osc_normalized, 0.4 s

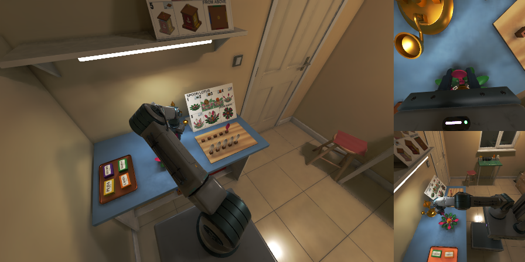R 649 -21 882, -1 1 -100, -62 -78 0, 34. Base. Camera -3 117 1628, 63 -28 -72, -41 -91 0

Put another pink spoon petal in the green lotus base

[-0.012, 0.009, -0.010, 0.000, 0.000, 0.000, 1.00, 0.000, 0.000, 0.000]
